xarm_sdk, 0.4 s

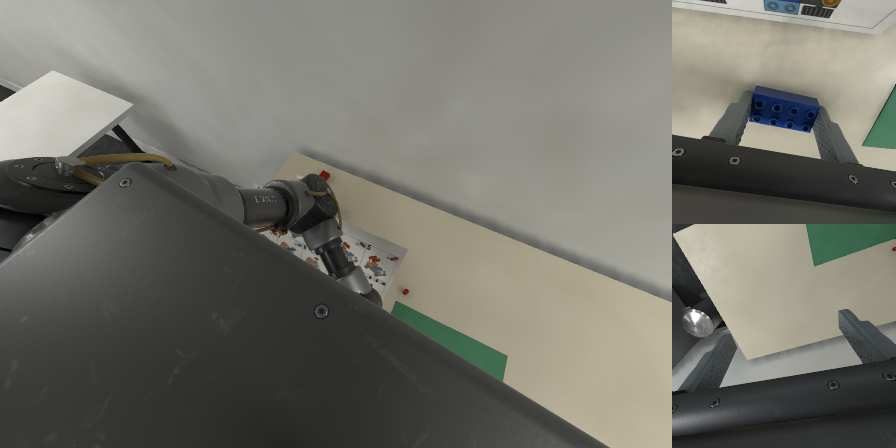R 357 -478 549, 0 0 -100, 0 100 0, 110. L 161 65 16, 0 0 -100, -2 -100 0, 63. Base. Head 32 62. Camera 105 34 830, 40 25 -88, 53 -85 0
right.set_servo_cartesian([357.1, -478.0, 549.3, 179.9, 0.0, 180.0])
right.set_gripper_position(850)
left.set_servo_cartesian([161.2, 65.4, 16.4, -180.0, 0.2, -1.1])
left.set_gripper_position(484)
base.move(0.0, 0.0, 0.0)
head.move(31.9, 61.9)

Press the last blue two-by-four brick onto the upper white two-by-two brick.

right.set_servo_cartesian([357.1, -478.2, 549.2, 179.9, 0.0, 180.0])
left.set_servo_cartesian([160.3, 64.9, 43.1, -180.0, 0.2, -1.1])
left.set_gripper_position(373)
base.move(-0.1, 0.1, 0.0)
